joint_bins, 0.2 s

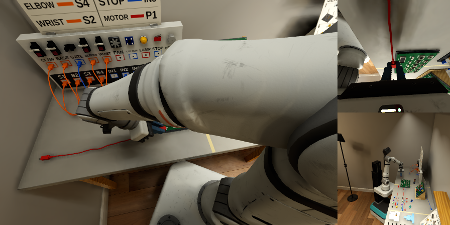R joints -83 5 122 -25 82 147, 186 284 71, 36 -47 -80, 80 60 1, 12. Torso joints 278. Base. Head 21 56. Camera -10 176 497, 52 20 -83, 36 -93 0

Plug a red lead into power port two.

133 118 123 115 127 95 0 128 128 128 128 128 128
